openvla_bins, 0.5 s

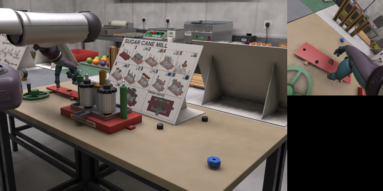R -354 -55 1388, -1 96 28, 67 -20 72, 74, tips 15 2 124, 24 91 125, 7 91 125, -10 41 66, -21 39 59. Base. Camera 391, 1 -96 -28

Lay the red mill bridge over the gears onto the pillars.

128 144 133 128 128 126 196 128 128 128 128 128 128 128 128 128 128 128 128 128 128 128 128 128 128
